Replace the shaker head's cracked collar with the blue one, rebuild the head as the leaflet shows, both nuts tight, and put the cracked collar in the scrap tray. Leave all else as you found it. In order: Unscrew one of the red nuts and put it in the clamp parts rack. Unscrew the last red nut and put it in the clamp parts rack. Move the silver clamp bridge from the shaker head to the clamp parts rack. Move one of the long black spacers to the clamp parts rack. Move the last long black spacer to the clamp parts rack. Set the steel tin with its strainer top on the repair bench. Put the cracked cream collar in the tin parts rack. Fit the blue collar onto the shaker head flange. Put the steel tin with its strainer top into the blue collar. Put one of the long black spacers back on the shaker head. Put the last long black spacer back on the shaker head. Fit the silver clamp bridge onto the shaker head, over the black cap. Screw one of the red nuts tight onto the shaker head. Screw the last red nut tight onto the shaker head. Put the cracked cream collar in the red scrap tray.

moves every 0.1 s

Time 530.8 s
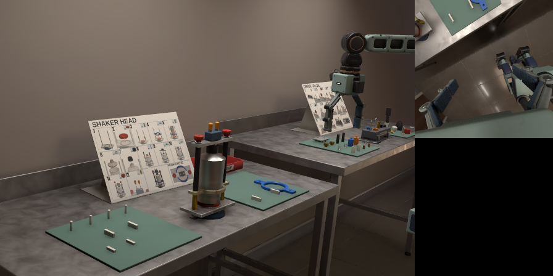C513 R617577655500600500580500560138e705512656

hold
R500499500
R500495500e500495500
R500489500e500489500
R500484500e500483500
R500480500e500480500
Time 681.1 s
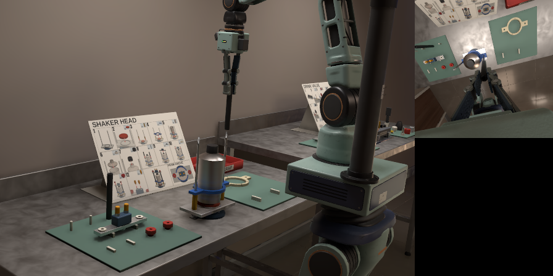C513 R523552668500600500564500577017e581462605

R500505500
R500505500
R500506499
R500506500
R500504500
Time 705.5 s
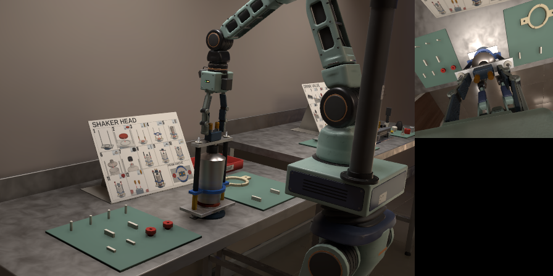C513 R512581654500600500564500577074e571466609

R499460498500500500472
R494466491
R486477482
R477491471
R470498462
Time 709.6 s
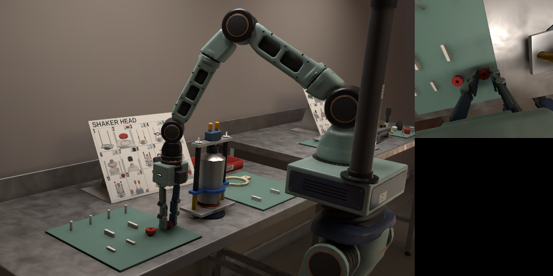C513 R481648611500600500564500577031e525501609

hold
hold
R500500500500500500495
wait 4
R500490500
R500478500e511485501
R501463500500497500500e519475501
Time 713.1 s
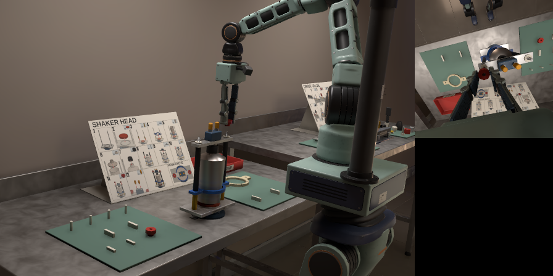C513 R523577668501600500439500421030e597474633

R500509500
hold
hold
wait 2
R500501500
R501503499
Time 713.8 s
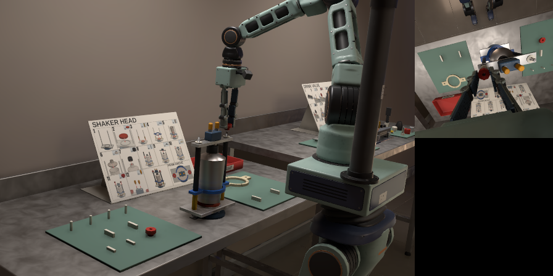C513 R523580668500600500439500421030e597474634

R501505499
R500505500
R500505500
R500505500
R501506500
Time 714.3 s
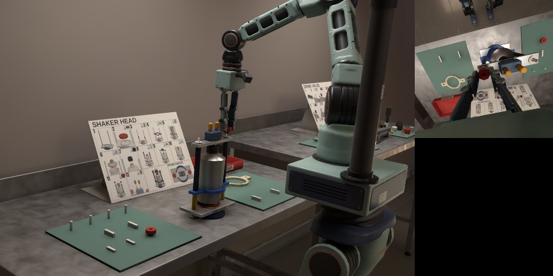C513 R523582668500600500439500421030e596475635

R500505500
R500504500
hold
R501501500
hold
hold
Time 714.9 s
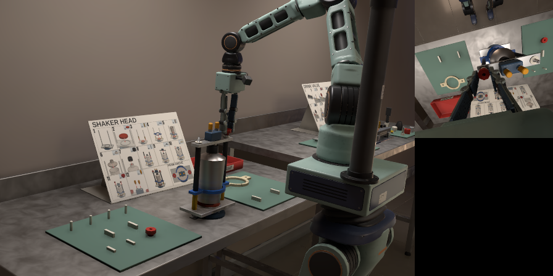C513 R523584668500600500439500421030e596476636

R501501500501524500500
R501501500501548500500
R501501500500558499500
R501501500500560499500
R501501500500560499500
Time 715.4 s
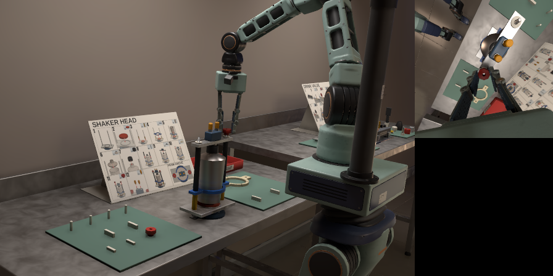C513 R523584668500600500400500499030e590471630

R501501500500559499500
R502501500500560499500e489495490
R502501500500560499500
R502501500500561499500
R502501500500561499500
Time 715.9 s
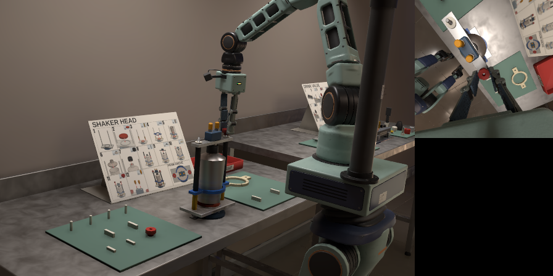C513 R523584668499600500445500584030e584469623

R502501500500560499500
R502501500500560499500
R502501500500561500500
R502501500500560500500
R502501500499560499500
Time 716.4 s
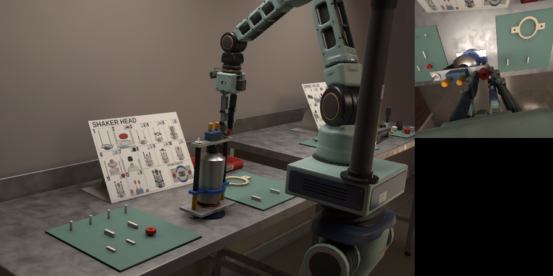C513 R523584668499600501561500579030e579467618

R502501499499560499500
R502501499500561500500e494500495
R502501499500561500500
R502501499499560500500
R502501499499560500500
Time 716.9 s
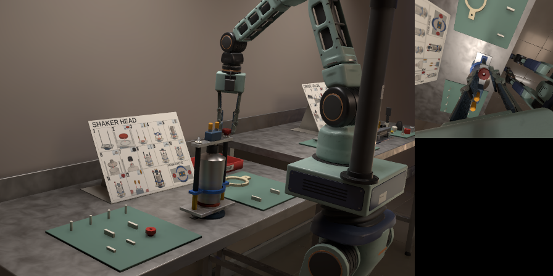C513 R523584668500600500598500479030e575467615

R501501499500560500500
R501501499500560500500
R501501499500561500500
R501501499500559500500
R501501499500560500500
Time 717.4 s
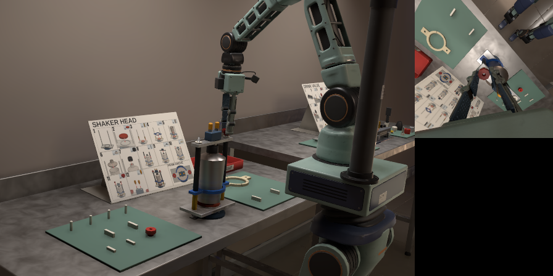C513 R523584668500600500523500403030e571467611

R501501499500561500500
R501501500500560500500e494500497
R501501500500557500500
R501501500500542500500
R501501500500527500500
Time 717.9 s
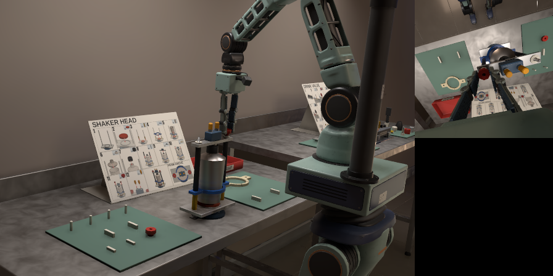C513 R523584668500600500434500425030e567467608

R501501500500520499500e491502494
R501502500500519499500e478505486
R501502500500519500500e467508478
R501502500500518499500e463511476
R501501500500513499500e472510482
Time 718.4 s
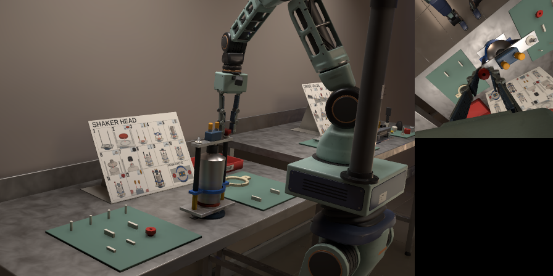C513 R523584668500600500412500452030e556469600

hold
hold
R501501500500484499510e495502498
R501501500500466499508
R500501500500453500500
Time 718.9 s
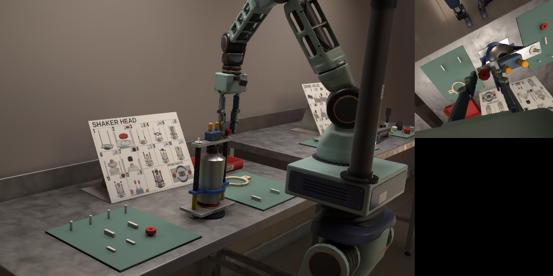C513 R524584668500600500424500435041e553471598

R500500501500444500500
R500499501500441500500
R499499500500440500500
R500500500500439500500
R500500500500441500500
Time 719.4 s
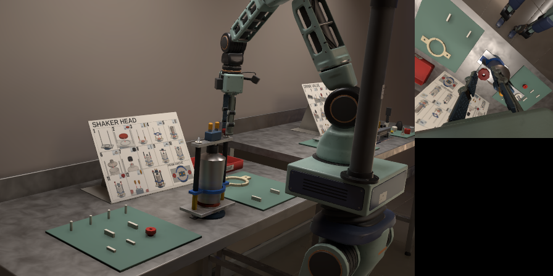C513 R524584668500600500523500403039e559468603

R500500500499441500500
R500500500499440500500
R500500500500441501500
R500500500500441501500
R500500500500440500500
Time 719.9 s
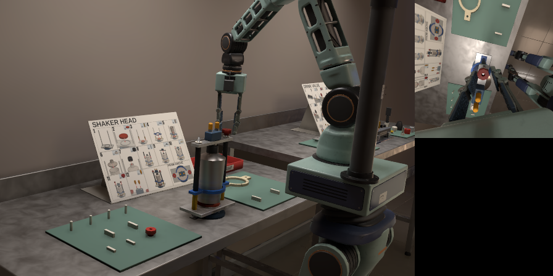C513 R524584668500600500598500480039e565467607

R499500500500442500500
R500500500500441500500
R500500500500440500500
R500500500499442500500
R500500500500440500500
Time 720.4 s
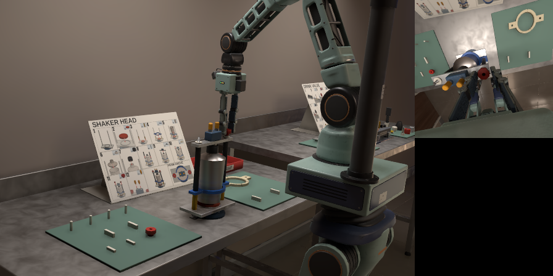C513 R523584668500600500552500585039e569467610

R500500500500441500500
R500500499500440500500
R500500500500441500500
R500500500500441500500
R500500500500441500500
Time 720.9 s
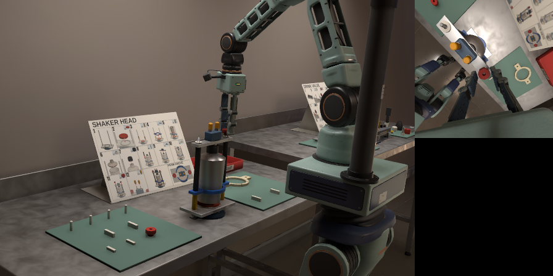C513 R523584668500600500446500584039e573467614

R500500500500440500500
R500500500500440500500
R500500500500441500500
R500500500500440500500
R500500500500441500500
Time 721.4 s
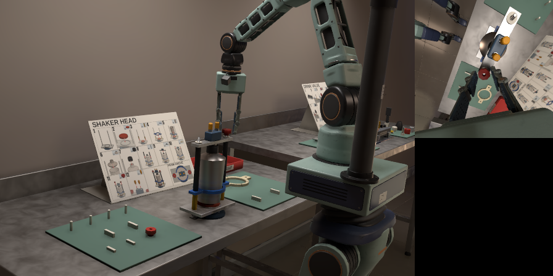C513 R523584668500600500400500498039e578467617

R500500500500441500500
R500500500500444500500
R500500500500466500500
R500500500500488500500
hold
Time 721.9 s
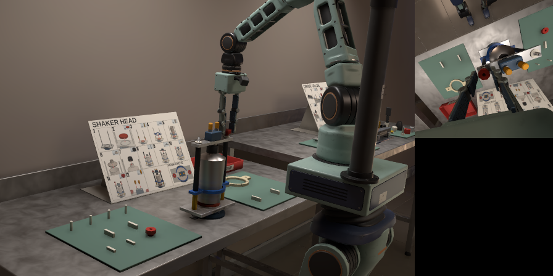C513 R523584668500600500429501430039e581468620

hold
R500501500500516500489
R500501500500534500500
R499500500500547500500
R500500500500555500500
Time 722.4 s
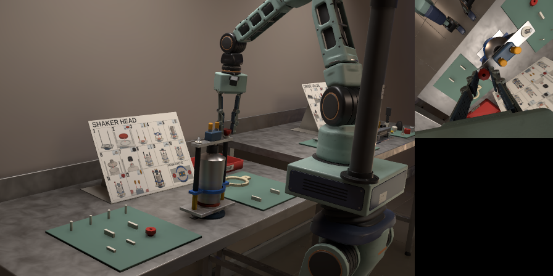C513 R523584668500600500403500477031e579467619

R500500500500560500500
R500500500500559500496
R501500500500559500500
R501500500500560500500
R501500500500559500500
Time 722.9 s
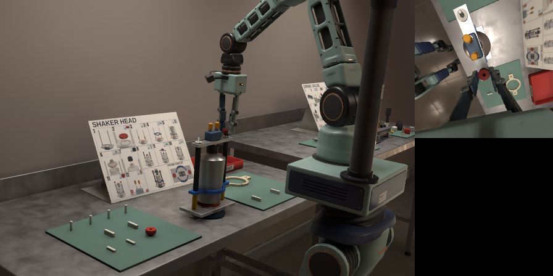C513 R523584668500600500428500570031e575467615

R501500500500560500500
R501500500500560499500
R501500500500559499500
R502500499500560500500
R502500499500560500500
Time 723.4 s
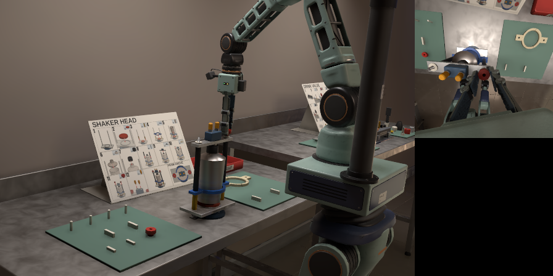C513 R523585668499600500543500590031e571467611

R501500499500559499500
R501500499500559499500
R501500499500560500500
R501500499500560500500
R501500498499559500500
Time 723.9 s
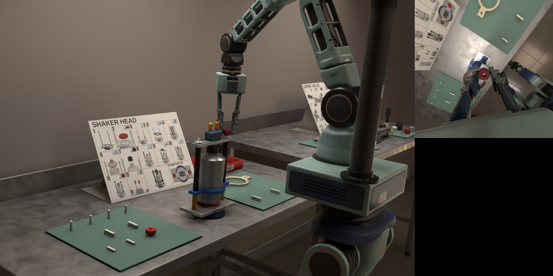C513 R523585668500600500600500501031e566467608

R501500498499560500500
R500500498500560500500
R500500498500559499500
R500500499500559500500
R500499499500560500500
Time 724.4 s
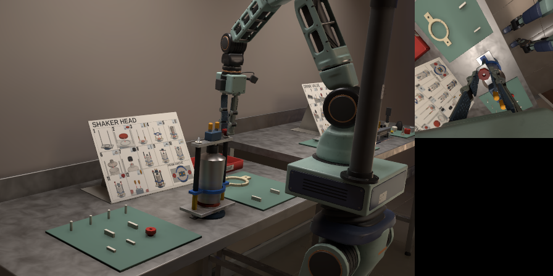C513 R523585668500600500543500410031e562468604

R500499499500560500500
R500499499500559500500
R499499499500560500500
R499499500500559500500
R499499500500560500500
